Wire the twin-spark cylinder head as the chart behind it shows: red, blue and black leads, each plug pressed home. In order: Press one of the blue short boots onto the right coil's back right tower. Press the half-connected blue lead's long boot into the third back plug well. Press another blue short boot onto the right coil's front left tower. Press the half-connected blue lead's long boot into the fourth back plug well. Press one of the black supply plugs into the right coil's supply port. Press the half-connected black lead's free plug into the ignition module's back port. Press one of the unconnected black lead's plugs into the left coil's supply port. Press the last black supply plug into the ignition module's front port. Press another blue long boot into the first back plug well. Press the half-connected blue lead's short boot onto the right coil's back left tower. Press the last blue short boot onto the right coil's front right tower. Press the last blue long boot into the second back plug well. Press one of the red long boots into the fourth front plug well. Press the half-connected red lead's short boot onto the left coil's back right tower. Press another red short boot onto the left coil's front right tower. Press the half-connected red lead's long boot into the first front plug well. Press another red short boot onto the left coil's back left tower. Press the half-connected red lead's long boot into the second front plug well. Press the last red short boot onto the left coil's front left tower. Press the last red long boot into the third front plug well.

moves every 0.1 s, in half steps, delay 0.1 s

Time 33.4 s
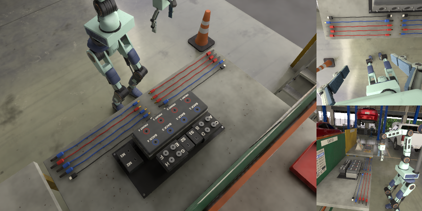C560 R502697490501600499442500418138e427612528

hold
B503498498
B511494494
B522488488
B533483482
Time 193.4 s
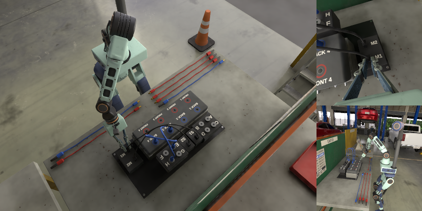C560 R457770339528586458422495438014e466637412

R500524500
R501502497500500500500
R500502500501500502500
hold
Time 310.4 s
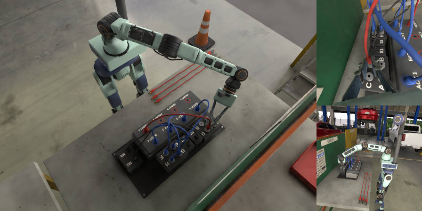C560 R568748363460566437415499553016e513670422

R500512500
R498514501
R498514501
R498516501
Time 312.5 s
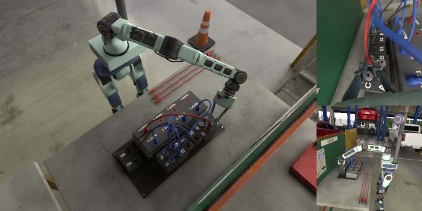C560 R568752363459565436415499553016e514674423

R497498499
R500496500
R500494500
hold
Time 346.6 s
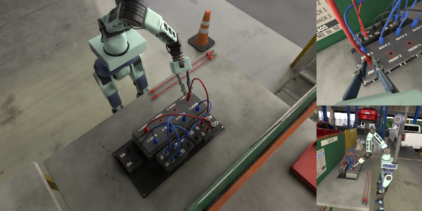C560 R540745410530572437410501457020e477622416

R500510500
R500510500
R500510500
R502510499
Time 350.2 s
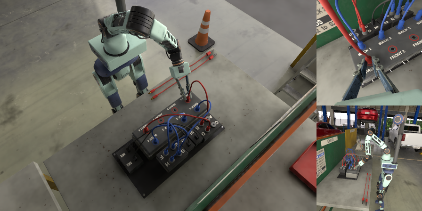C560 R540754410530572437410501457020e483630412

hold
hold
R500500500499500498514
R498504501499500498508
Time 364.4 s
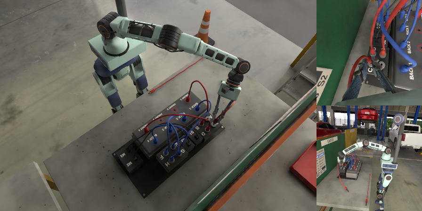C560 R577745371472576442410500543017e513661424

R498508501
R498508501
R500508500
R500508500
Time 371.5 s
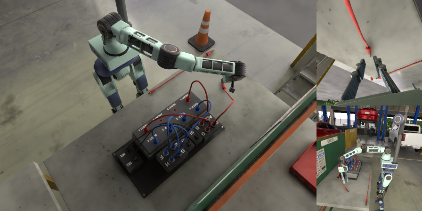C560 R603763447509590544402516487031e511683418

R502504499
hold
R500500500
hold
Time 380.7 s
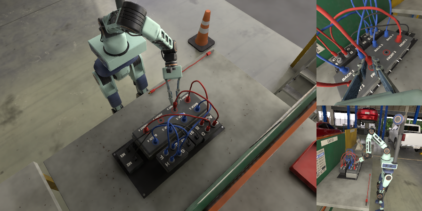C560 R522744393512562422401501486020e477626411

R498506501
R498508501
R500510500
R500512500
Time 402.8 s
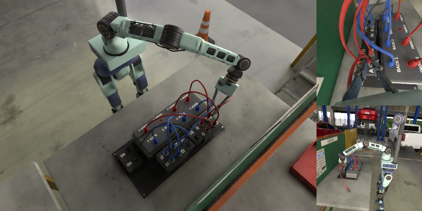C560 R570744379460573445419499558017e514662426

R503508501501500497500
R502510499
R500508500
R499508503
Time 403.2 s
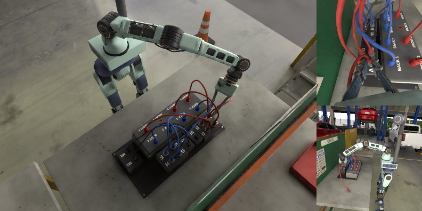C560 R570746379460573445419500558017e514663426

R501508502
R500508500
R500510500
R500510500
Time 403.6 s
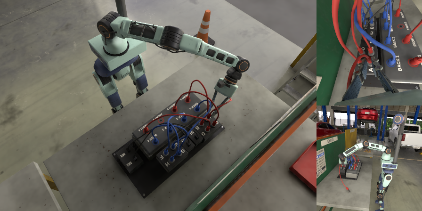C560 R570748379460573445419500558017e514664426

R501510502
R501510502
R501514502
R501516502
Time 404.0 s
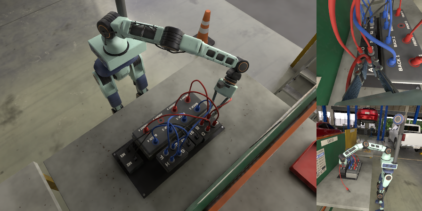C560 R570749379460573444419500558017e515665426

R501514502
R502514499
R502518499
R501520502
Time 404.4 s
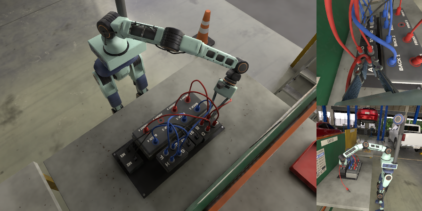C560 R570750379460573444419500558017e515666427

R501522502
R500526500
R500526500
R500526500
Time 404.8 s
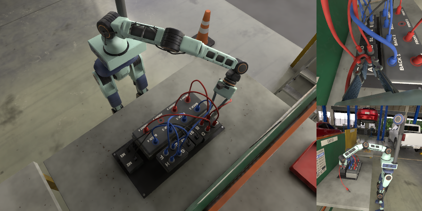C560 R570752379460572444419500558017e515667427

R502530499
R500534500
R502504499503500501500
hold
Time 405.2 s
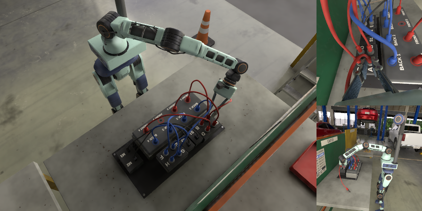C560 R570752379460572443419501558017e516668427

hold
hold
hold
R502504499
R500502500502498499500
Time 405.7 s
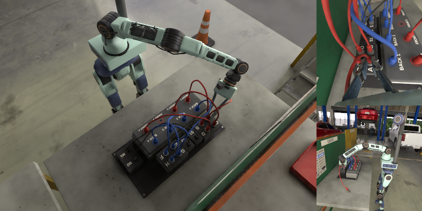C560 R570752379460572444419500558017e515667427

R500500500
R500498500
R502496499502500499500
R502494499
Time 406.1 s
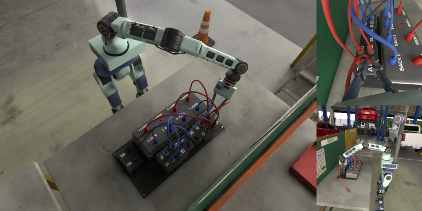C560 R570752379460573444418500558017e515666426

hold
hold
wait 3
R500500500500500500515
R500504500500500500512
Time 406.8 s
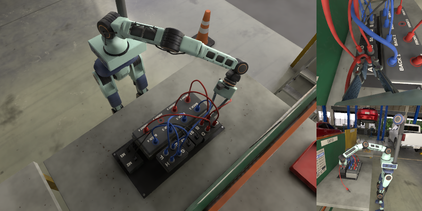C560 R570752379460574445418499558017e515666426

R501506502
hold
R504494507
R507484515
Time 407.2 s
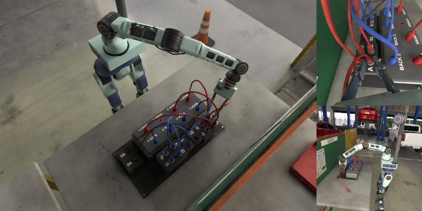C560 R571752379461574445418499558029e515666426

R513472525
R517464532502498499500
R521454541505496497500
R520448547507494496500
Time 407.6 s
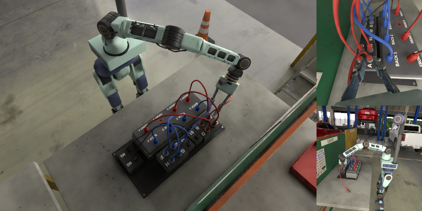C560 R573747384461574445418500557029e516664429

R518448555513492494500
R515452561517490494500
R512458561521488492500
R511464559525486491500
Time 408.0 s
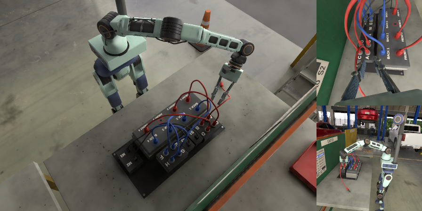C560 R577735396468580450415498552029e513654430

R512472556528484492500
R512482554528484492500
R513488551525484491500
R515492550525484491500
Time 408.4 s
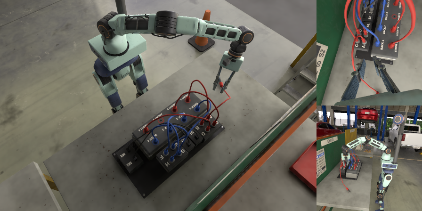C560 R580729409479590463409496541029e507645427

R516498549526484493500
R517508546526484493500
R519514545526486493500
R517516546526484493500
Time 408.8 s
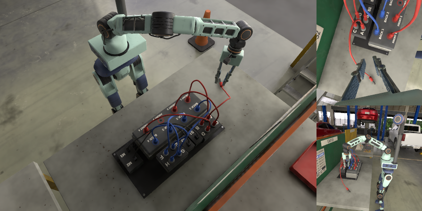C560 R584728420489597478404495528029e504643423

R518522543526484493500
R522528543528484492500
R524532542526486493500
R522536543525484491500
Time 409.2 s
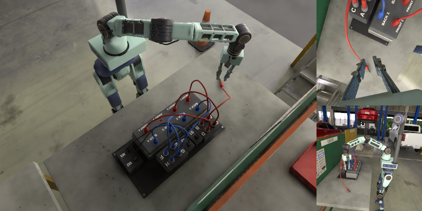C560 R588732430496600497401496515029e504648419

R524540542527484490500
R523542537528486492500
R522548536528488492500
R522554536528488492500
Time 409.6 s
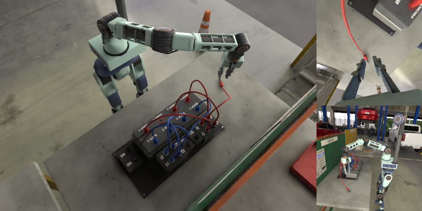C560 R593740440501599517400500504029e505657415

R525560532526488493500
R527564528526488493500
R525568525525490494500
R524570520522494493500
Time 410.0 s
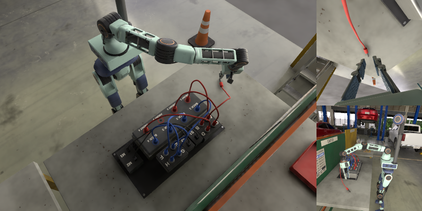C560 R598752447503593536400505495029e509673415

R520564513516496495500
R514554508511496495500
R508542505
R504530502502500499500
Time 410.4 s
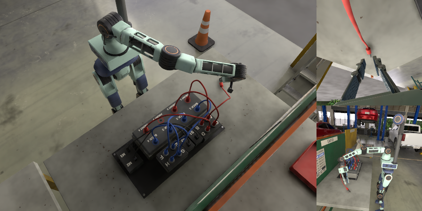C560 R602765450504587549401510491029e513688420

R502514499
R500506500
R500500500
hold
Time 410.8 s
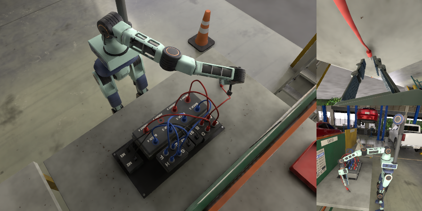C560 R602770450505587550401510491029e514691421

hold
hold
R499504503
R500512507500502500500
R501522509
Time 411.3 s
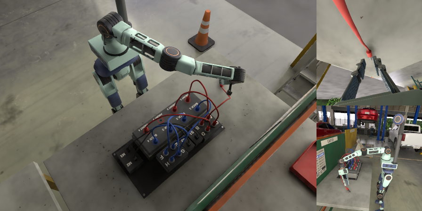C560 R602770451505587549401510492029e513691421

R501528509498504501500
R499532510
R499530510
R500528507500502500500
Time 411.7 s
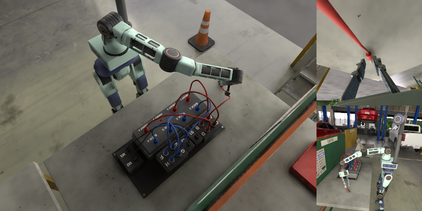C560 R602776453505587549401510494029e513693422

R501522506
R500516504
R499512503
R500506500
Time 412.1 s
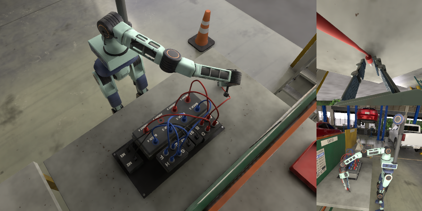C560 R603781454506587549401510494029e514696423

hold
hold
hold
R500500500498500501481
hold
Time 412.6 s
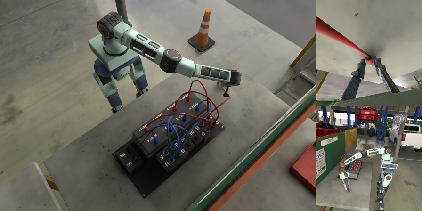C560 R603781454506587548401510494029e514696423

R500500500500500500500
hold
hold
hold
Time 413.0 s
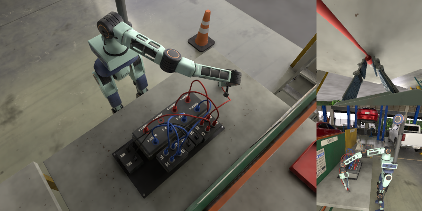C560 R603781454505587548401509494021e514696423

hold
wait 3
R499488498
R498476497498500501500
R496462493496498500500
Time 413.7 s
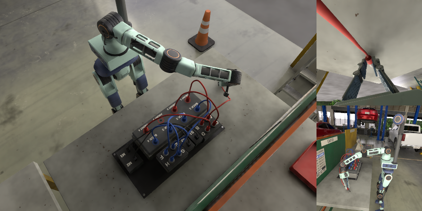C560 R602779454506588548401509494020e514696423

R494452494496498500500
R493436488493498500500
R490426485491498501500
R488424481488498500500
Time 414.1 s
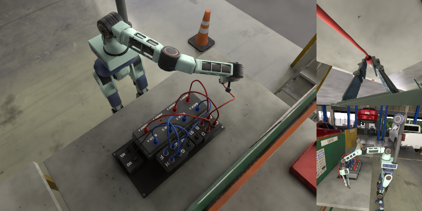C560 R601768452505590543401509493020e512687418

R486426478487496499500
R483426477487496499500
R483426477487496499500e481432488
R481424474485494498500
